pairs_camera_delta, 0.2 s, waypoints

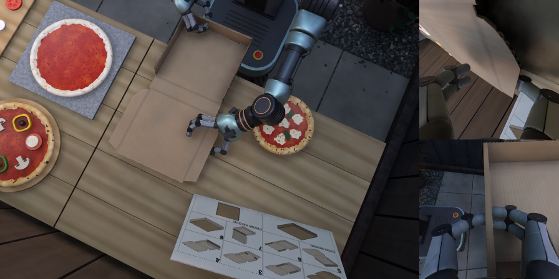R -7 -369 1163, 61 54 58, -42 84 -34, 4, tips 0 -11 129, 12 10 130, -12 10 130. L -33 5 1054, -81 35 48, 56 70 43, 62, tips 0 40 139, 12 -39 140, -12 -39 140. Base. Camera 1086, 0 -16 -99

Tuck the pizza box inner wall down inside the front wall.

R: position x=+0 y=-4 z=-11 rotation rx=-0.1 ry=-0.1 rz=-0.1 grip=+4 thumb thumb_x=+0 thumb_y=-2 thumb_z=+0 index index_x=+0 index_y=+2 index_z=+0 middle middle_x=+0 middle_y=+2 middle_z=+0 | L: position x=+1 y=+0 z=+0 rotation rx=-0.1 ry=+0.5 rz=-0.1 grip=+1 thumb thumb_x=+0 thumb_y=-1 thumb_z=+0 index index_x=+0 index_y=+1 index_z=+0 middle middle_x=+0 middle_y=+0 middle_z=+0
